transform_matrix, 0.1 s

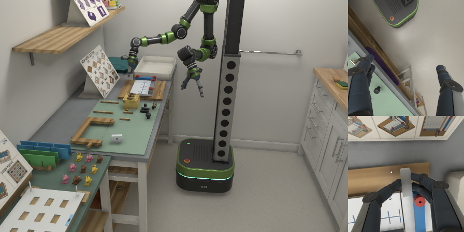R 623 62 92, 21 -8 -97, 3 -100 9, 13, tips 0 -15 144, 12 16 146, -12 15 146. L 137 489 167, 0 -6 -100, -78 62 -4, 126, tips 0 75 145, 12 -74 147, -12 -74 147. Base. Camera 119 2347 949, 6 -89 -46, -100 -8 3
right matrix: 0.977 0.027 0.211 0.623 0.045 -0.996 -0.079 0.062 0.208 0.087 -0.974 0.092; gripper: 0.013; thumb: 0.000 -0.015 0.144; index: 0.012 0.016 0.146; middle: -0.012 0.015 0.146
left matrix: -0.622 -0.783 -0.002 0.137 -0.781 0.621 -0.062 0.489 0.050 -0.037 -0.998 0.167; gripper: 0.126; thumb: 0.000 0.075 0.145; index: 0.012 -0.074 0.147; middle: -0.012 -0.074 0.147
base: 0.000 0.000 0.000

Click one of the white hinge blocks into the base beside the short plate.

right matrix: 0.976 0.027 0.215 0.623 0.045 -0.996 -0.077 0.062 0.212 0.085 -0.974 0.089; gripper: 0.000; thumb: 0.000 0.010 0.132; index: 0.012 -0.008 0.135; middle: -0.012 -0.010 0.133
left matrix: -0.622 -0.783 -0.002 0.137 -0.781 0.621 -0.062 0.488 0.050 -0.037 -0.998 0.167
